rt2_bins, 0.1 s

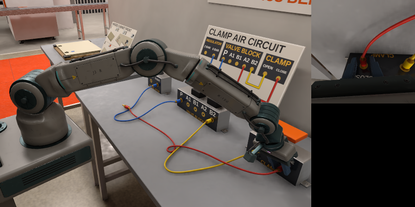R 591 -565 50, 42 -20 -89, 15 98 -15, 31. Base. Camera -99 -787 599, 56 69 -46, 77 -63 -1

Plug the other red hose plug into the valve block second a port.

0 126 129 130 128 128 128 183 128 128 128
